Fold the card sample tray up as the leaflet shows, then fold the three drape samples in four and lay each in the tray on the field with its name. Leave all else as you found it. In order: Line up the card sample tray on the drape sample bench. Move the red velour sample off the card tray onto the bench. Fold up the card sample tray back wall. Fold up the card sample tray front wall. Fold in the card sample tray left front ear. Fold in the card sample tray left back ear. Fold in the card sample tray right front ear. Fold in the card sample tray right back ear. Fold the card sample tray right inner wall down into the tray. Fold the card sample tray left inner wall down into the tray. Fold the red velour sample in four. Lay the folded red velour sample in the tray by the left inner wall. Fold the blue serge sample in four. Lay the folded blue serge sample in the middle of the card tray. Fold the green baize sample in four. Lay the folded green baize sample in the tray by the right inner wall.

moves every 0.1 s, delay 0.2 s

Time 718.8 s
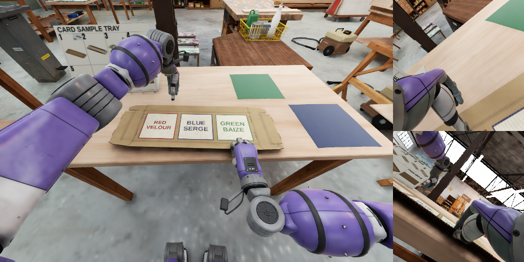C551 R534601313501569572499428569000t515541624i520553625m505553625r488552622e607570251 L477594382499595469496469405044t514516621i520459616m505456616r489455614e445545305

R500503498503500500500 L497515499
R499503498503500500500 L496515499499500500500
R500503498504500500500 L496514499
L497513499
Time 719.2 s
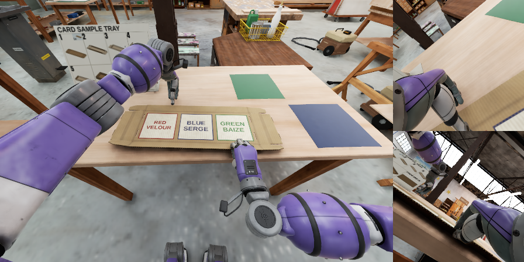C551 R534602312501565576500424565000t515541624i520553625m505553625r488552622e607571250 L476599381499595468496468405044t514516621i520459616m505456616r489455614e445547305

R500502499502500501500 L497510499
hold
hold
hold
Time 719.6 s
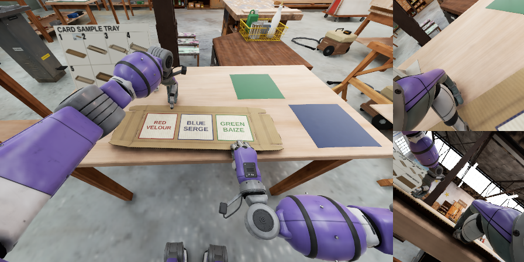C551 R534602312501561579500421561000t515541624i520553625m505553625r488553622e607572250 L474605381499595467496467406044t514516621i520459616m505456616r489455614e445549304

hold
R500503500
R500504500
R500505499
R500505499499500500500
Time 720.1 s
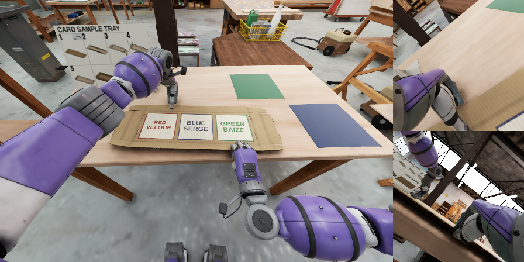C551 R534602312501561579500421561000t515541624i520553625m505554625r488553622e606572250 L474604381499595468496468405044t514516621i520459616m505456616r489455614e445549304

hold
hold
R500503501497500501500 L500501501499500500500
R500503501494500501500 L500502501498500500500
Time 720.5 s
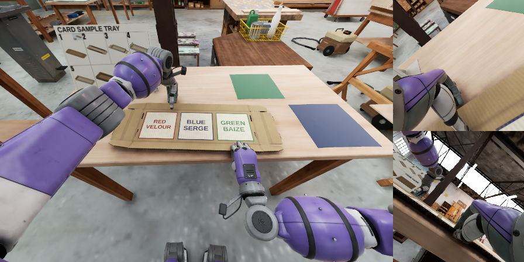C551 R534603312501561579499421561000t515541624i520554625m505554625r488553622e606572249 L474604381499595468496468405044t514516621i520459616m505456616r489455614e445549304

R500503500493500500500 L501502500497500500500
R500503500493500500500 L501503500
R501503500493500501500 L500502500498500501500
R501503500493500501500 L499502500498500501500
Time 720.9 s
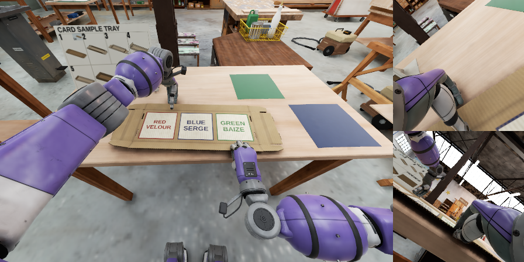C551 R534603312502566576500424566000t515541624i520554625m505554625r487553622e607572250 L474605381499594465496465407044t514516621i520459616m505456616r489455614e447548305

hold
hold
Lm500499501
Rt503533482m500488494r501494497
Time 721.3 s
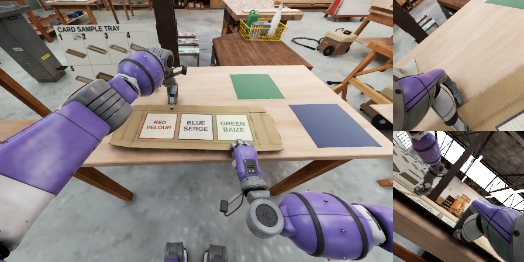C551 R534602312501569572500428569000t515541624i520554625m505555625r488553622e608571250 L474606381498593463496463407044t514516621i520459616m505456616r489455614e450547305

Lm499498501
R501505499501500500500 Lm499498501
R501506498504500500500m500489495r501495498 L500502500m499497501
R500506498506500500500
R500506498506500500500e497505500 Lm500498502
R500506498506500500500m501491496e496505500 L500503499
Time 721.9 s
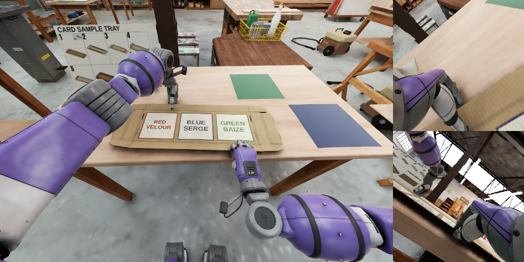C551 R534603312501564576499424565000t514541624i520554625m503554625r488553622e607572249 L474606381498593463496463407044t514516621i520459616m504456615r489455614e450547305

R500506498506500501500e496505499 Lm500498503
R500505498504500501500
Lm500497502
hold
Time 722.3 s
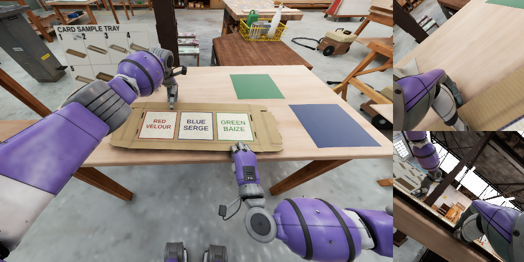C551 R534603311501557582499418557000t514542624i520554625m503554626r488553622e606573249 L474606381498593463497463407044t514516621i520459616m505456617r489455614e450547305

hold
L501501499m501496501
L501499498
L501499496
L501499494m499498501
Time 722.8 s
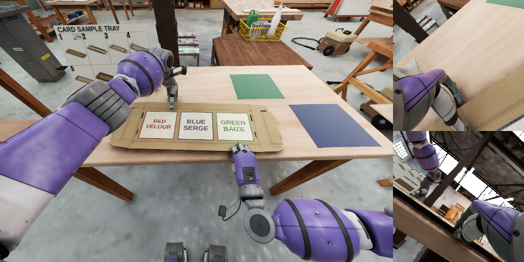C551 R534603311501557582499418557000t514542624i520554625m503555626r488553622e606573249 L474605380498593463497463407044t514516621i520459616m505454616r489455614e449547305

L500500492m499501500
L500501492m499503499
L500500492m500504499
L500500493m500503499
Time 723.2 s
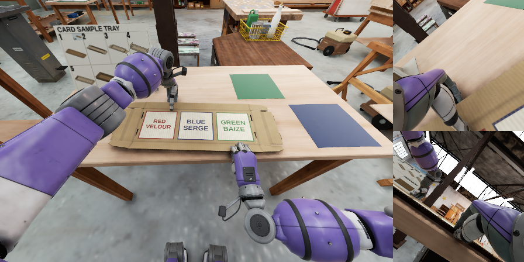C551 R534603311501557582499418557000t514542624i520554625m503555626r488553622e606573249 L474605378498593463497463407045t514516621i520459616m504454617r489455614e444550304

Lm500501500
Lm500499500
L501499500
hold
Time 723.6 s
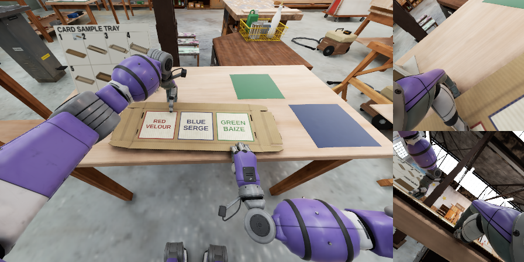C551 R534603311501557582499418557000t514542624i520554625m503554626r488553622e606573249 L474605376498593463497463407044t514516621i520459616m504456616r489455614e442552303

hold
R500502500497500500500t502525489i500487495m501493497r500496498 L499500500503500500500
R500501500496500500500t501509497i500496498m500497499r500499499 L500500500507500500500
R500501500496500500500t500499500i500501500m500501500r500501500 L499501499509500499500
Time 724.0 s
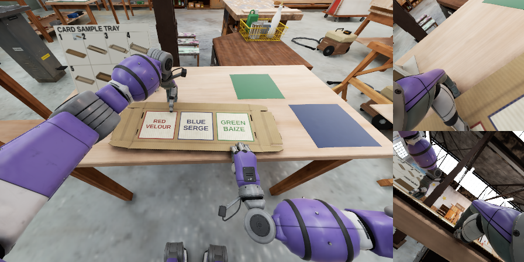C551 R534603311501557582499418557000t514542624i520554625m503554626r488553622e606573249 L474605376498593464496464407044t514516621i520459616m505456616r489455614e441552303

R500500500496500501500t500499500 L500500499509500499500
R500500500495500501500t500498500i500501500m500502500r500502500 L500500499509500500500t499500500i500501500e481506493
R500499501495500500500t500497500i500502500m500502500r500502500 L500500499510500500500t495496501e482506492
R500499501496500500500t500492500i500505500m500505500r500507500 L499500499510500499500t494491502i500503498
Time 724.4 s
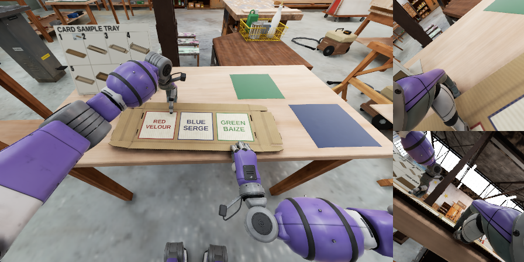C551 R534603311501561579500421561001t514541624i520557626m502557626r488555622e607572249 L474605376499597477496477403046t514518621i520457617m505456616r489454615e433556300

R501498501497500500500t500485500i500512500m501510500r501509499 L499499499510500499500t493492502i500505497
R501498501497500500500t500485500i500508500m501507500r500509500 L499500499510500500500t493495500i499506495r499501499
R500498501496500500500t500485501i501503500r500505500 L500501499511501500500t493495500i499508494m501502499
R499499501496500500500t500486501 L500502498511501500500t493495500i500509494r500503498
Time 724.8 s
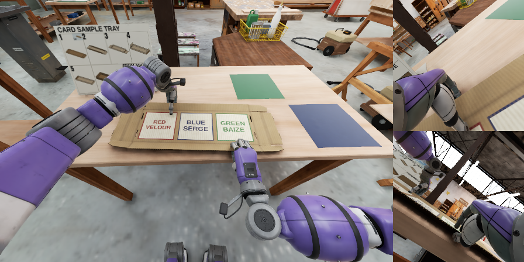C551 R534602311501565576500424565014t515535623i520565625m503564626r488563621e607571250 L474604376500599487497487401047t512517621i520456618m504455617r489453615e429558298

R499499501496500500500t500487502 L499502498512501500500
R500499500496500500500t500487502 L499502498513501500500
R500499500497500500500 L499503499513501500500i500502498m500500499r501501499
R500500500498500500500t500489502 L499504499510501500500
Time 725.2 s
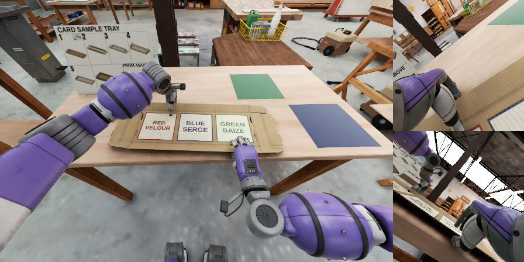C551 R534601312501569572500428569022t515528623i521565625m503566626r488566622e608570250 L474603376500600500497500400049t510520619i520458617m506456617r488454615e424561294

Rt500490502 Li500503497r501502498
Rt500491502 Li500506495m499502497r501504496
Rt500492502 L499504501i499509494m499504496r501506495
Rt500492502 L499504501506501501500i500511493m499505495r501507495
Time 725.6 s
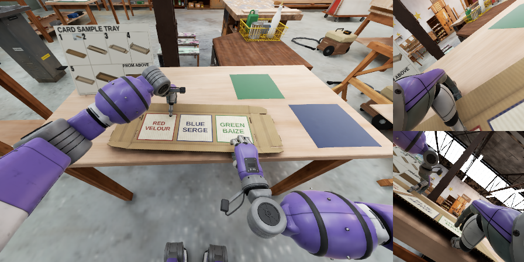C551 R534601312501570571500429570024t515526624i521565625m503566626r488566622e608570250 L474603375501600504497504400051t509521619i520455618m506454617r489452616e422562293

L499503500509501501500
Rt500493502 L499502498512501500500
L498501497514501500500
L498500497514501500500
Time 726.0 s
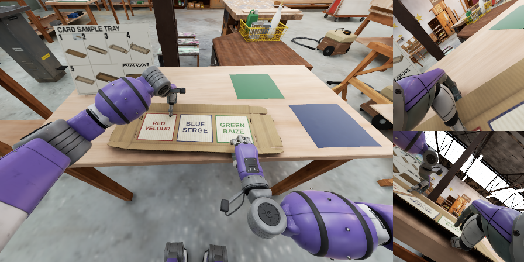C551 R534601312500570571500429570023t515527624i521565625m503566626r488566622e608570250 L474603375501600508497508400050t509522618i520459616m506456615r490455614e421563292

L498500498514501501500
Rt500493501 L498501498514501501500
L498501497515501500500
L498500497514500500500e489509487
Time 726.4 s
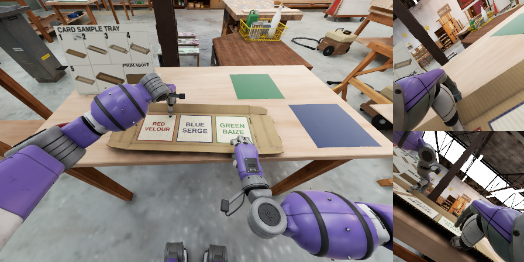C551 R534600312500570571500429570023t515527625i521565625m503566626r488566622e608570250 L474601375501598520496520402050t509522618i520460616m506456615r490455614e418565289

L498501499511500500500i500499500m500499502r499498502
Rt500493501 L499503501i500499499m500499504r499496503
Li500498499r498496503
Li500499500m499500500r499499500
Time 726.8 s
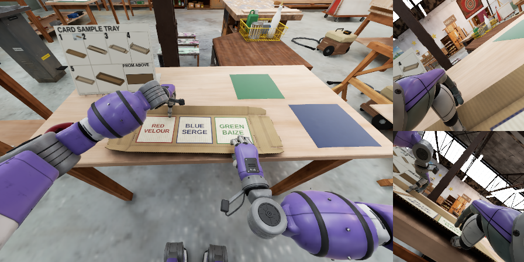C551 R534600312500570571500429570023t515528625i521565625m503566626r488566622e608570251 L474600374502595530496530405045t505518619i520459615m506455617r489454615e415567286

R500502500t500494501 Lt500495502r500501499
R505500496500495500500 Lm499500498r501502499
R510498490500489500500 Lm500500499
R513496487500486500500t499494500
